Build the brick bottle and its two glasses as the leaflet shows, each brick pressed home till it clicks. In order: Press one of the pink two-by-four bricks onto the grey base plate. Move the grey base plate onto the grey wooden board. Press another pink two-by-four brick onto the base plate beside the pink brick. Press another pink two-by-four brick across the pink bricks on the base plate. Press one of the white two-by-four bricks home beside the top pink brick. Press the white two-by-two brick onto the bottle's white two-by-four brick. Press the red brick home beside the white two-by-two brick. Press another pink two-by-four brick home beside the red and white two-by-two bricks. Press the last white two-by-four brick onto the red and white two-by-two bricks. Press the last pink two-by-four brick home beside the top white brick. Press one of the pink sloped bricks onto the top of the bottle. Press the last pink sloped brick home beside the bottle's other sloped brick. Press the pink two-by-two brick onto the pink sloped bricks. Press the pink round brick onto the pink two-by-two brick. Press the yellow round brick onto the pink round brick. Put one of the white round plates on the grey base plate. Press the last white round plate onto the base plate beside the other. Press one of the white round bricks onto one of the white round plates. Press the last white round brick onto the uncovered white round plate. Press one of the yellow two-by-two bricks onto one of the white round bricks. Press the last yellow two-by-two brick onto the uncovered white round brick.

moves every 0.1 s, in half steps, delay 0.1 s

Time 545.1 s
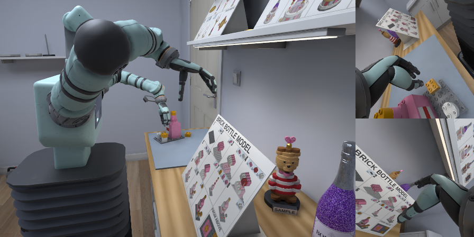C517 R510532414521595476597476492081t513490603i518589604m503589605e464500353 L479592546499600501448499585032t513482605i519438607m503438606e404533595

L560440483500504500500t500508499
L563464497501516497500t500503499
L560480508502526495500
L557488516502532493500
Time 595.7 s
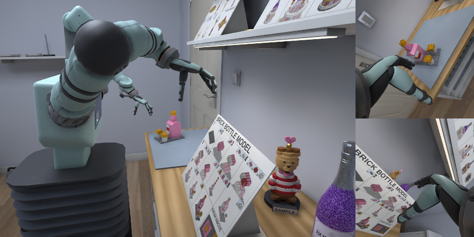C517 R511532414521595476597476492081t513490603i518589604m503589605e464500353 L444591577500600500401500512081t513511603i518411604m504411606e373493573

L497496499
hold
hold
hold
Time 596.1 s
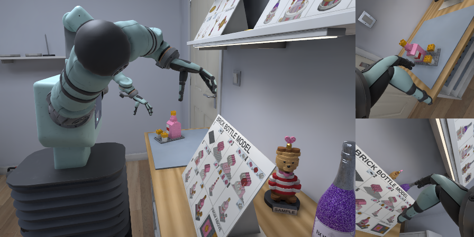C517 R510532414521595476597476493081t513490603i518589604m503589605e464500353 L444591577500600500401500512081t513511603i518411604m504411606e373493573

hold
hold
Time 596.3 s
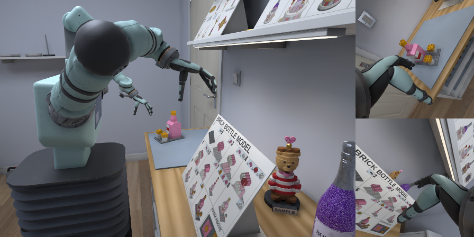C517 R510532414521595476597476492081t513490603i518589604m503589605e464500353 L444591577500600500401500512081t513511603i518411604m504411606e373493573

hold
hold
hold
hold
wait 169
done
